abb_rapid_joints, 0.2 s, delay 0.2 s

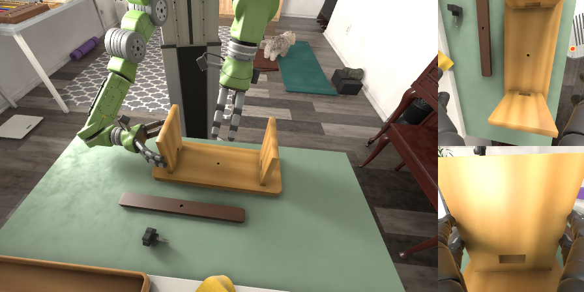R joints 34 -30 83 6 130 -129 15, 425 -137 101, 34 94 1, 94 -34 0, 126, tips 18 -79 143, 18 80 143, -18 76 145, -18 -75 145. L joints -19 -12 87 52 72 -153 67, 499 19 237, 15 -18 -97, -92 33 -20, 126, tips 18 93 134, 18 -93 134, -18 -93 134, -18 93 134. Torso joints 719. Base. Camera 881 -97 572, -65 17 -74, 21 98 4
T_ROB_R: MoveAbsJ [34.1,-30.4,83.2,6.1,129.5,-129.1,14.6], vmax, fine, tool0;
T_ROB_R: g_MoveTo 126.1;
T_ROB_R: Set_thumb [18.3,-79.4,143.1];
T_ROB_R: Set_index [18.4,80.2,142.9];
T_ROB_R: Set_middle [-18.4,76.3,144.6];
T_ROB_R: Set_ring [-18.4,-75.3,145.2];
T_ROB_L: MoveAbsJ [-19.3,-12.5,86.6,52.4,71.6,-152.7,66.8], vmax, fine, tool0;
T_ROB_L: g_MoveTo 126.1;
T_ROB_L: Set_thumb [18.1,93.4,133.9];
T_ROB_L: Set_index [18.4,-92.8,134.2];
T_ROB_L: Set_middle [-18.4,-93.3,133.9];
T_ROB_L: Set_ring [-18.4,92.9,134.1];
Set_torso [718.8];
Set_base [0.0,0.0,0.0];

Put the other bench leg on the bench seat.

T_ROB_R: MoveAbsJ [34.1,-29.1,81.5,5.9,129.2,-128.9,13.8], vmax, fine, tool0;
T_ROB_R: Set_thumb [18.4,-46.5,150.2];
T_ROB_R: Set_index [18.4,25.1,149.9];
T_ROB_R: Set_middle [-18.4,21.4,150.1];
T_ROB_R: Set_ring [-18.4,-15.4,149.1];
T_ROB_L: Set_thumb [18.0,93.3,133.9];
T_ROB_L: Set_middle [-18.4,-94.0,133.7];
T_ROB_L: Set_ring [-18.4,93.0,134.0];
Set_base [0.0,0.1,0.0];
